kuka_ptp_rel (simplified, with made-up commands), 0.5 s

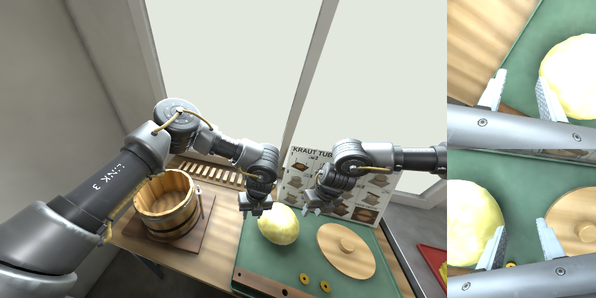R joints 102 42 -120 115 -67 0 -28, 466 -303 131, 0 0 -100, 14 -99 0, 42. L joints 100 -13 -113 90 -65 10 22, 436 -72 129, -1 0 -100, 14 -99 0, 42. Torso joints 754. Base. Camera 136 8 682, 78 7 -62, 9 -100 0

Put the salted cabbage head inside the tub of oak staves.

R: PTP_REL {A1 -4.95, A2 -1.22, A3 -2.57, A4 -3.22, A5 4.54, A6 -4.07, A7 -2.25}
L: PTP_REL {A1 -4.66, A2 -1.14, A3 -3.14, A4 -2.86, A5 1.89, A6 -3.25, A7 -1.52}
